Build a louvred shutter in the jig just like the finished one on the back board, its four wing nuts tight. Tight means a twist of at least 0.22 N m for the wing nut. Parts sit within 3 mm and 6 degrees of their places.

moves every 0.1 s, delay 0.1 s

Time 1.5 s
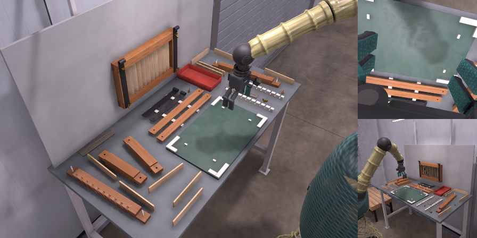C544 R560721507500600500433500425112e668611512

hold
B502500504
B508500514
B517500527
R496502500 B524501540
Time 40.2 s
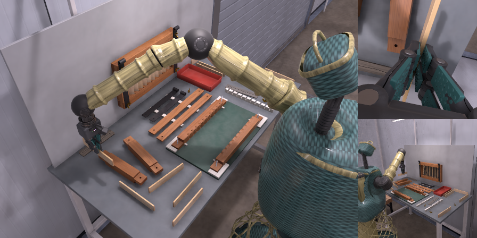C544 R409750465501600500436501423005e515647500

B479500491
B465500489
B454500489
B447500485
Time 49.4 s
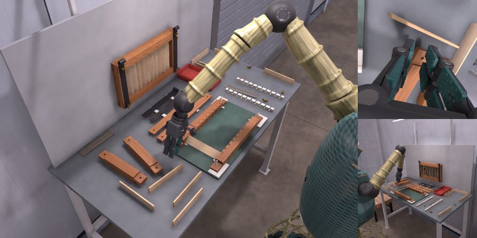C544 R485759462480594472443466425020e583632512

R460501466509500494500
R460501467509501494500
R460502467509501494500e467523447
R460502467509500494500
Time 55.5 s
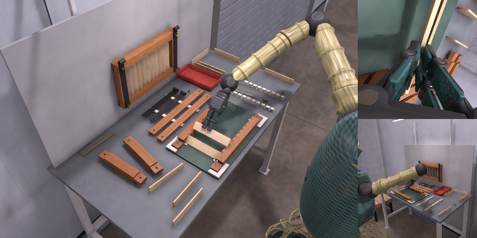C544 R532766512458571444457430443005e656670584

R496507493
R495509492
R494509492
R493511491500500500500
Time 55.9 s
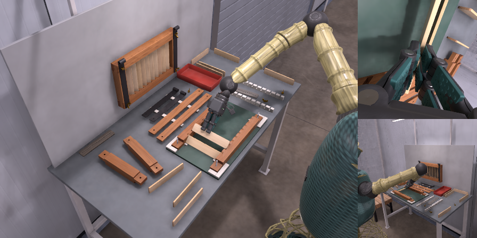C544 R531769510457571444457430443005e651670584

R493512490
R493512490
R494510491
R496506495
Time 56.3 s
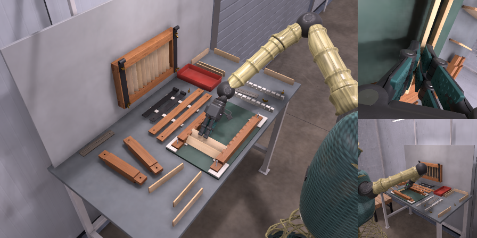C544 R527775505457571444457430443005e644671583

hold
R500500499
hold
R500500499500500500510
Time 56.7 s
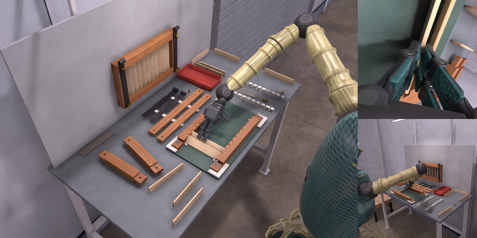C544 R527776505457571444457430443005e643671582

R500500499500500500508
R500500500
hold
hold
hold
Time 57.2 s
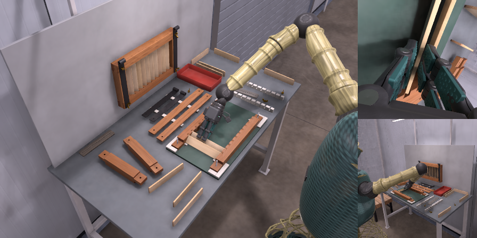C544 R527776505457571444457430443014e643671582

R505491505
R509481511
R508468509e524491501
R504460501501499501500
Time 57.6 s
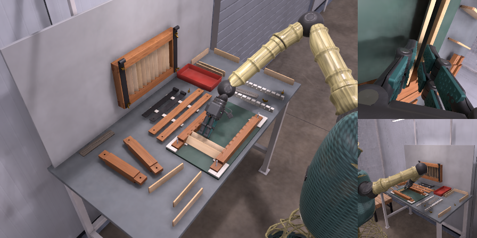C544 R530768508457571444457429443014e651669583

R496465484507494502500
R490476467512489503500
R487489456515486503500
R487497454516485503506e451460464
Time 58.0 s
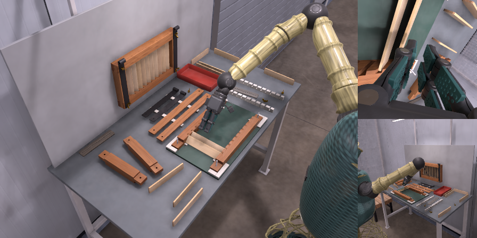C544 R526757496462577450470438428014e642652573

R487499455515484503500e450464461
R487500456514484503500e451466457
R487500455514483503500e454469454
R488500453514483502500e455474452
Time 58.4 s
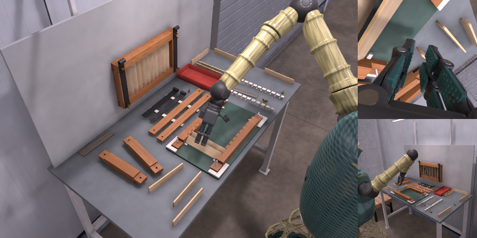C544 R521757477470586460493455411020e620637555

R488501454514482501500e457479452
R488501455513482501500e460484453
R487501456513482501500e462489455
R488501455512481500500
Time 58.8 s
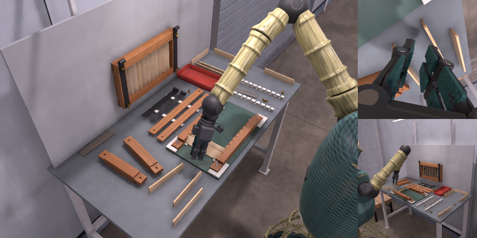C544 R516758456478593471520475405020e602630533

R488501455511482499500
R488502455511481498500
R487502455511481498500
R487502455511481498500e468508460
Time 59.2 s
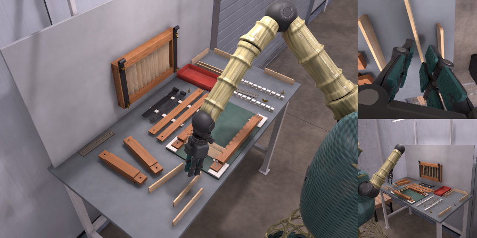C544 R510759436487598483546491412020e586630514

R488502455510481497500
R488502456509481496500
R489503458508481496500
R490503463507483496500e476516467
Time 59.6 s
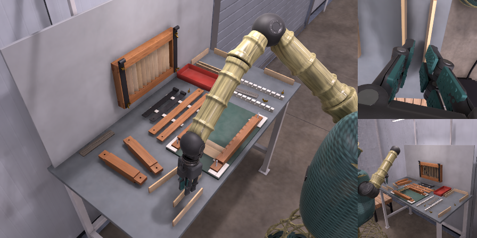C544 R505760417497600495570499429020e573636496

R493504473505488497500e482514476
R495504483503493499500e488510483
R498502491501496500500e494505492
Re499501498
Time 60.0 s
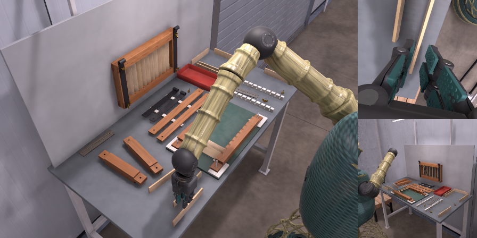C544 R503761408500600500579500439020e567641488

hold
hold
R500511500
R500522500
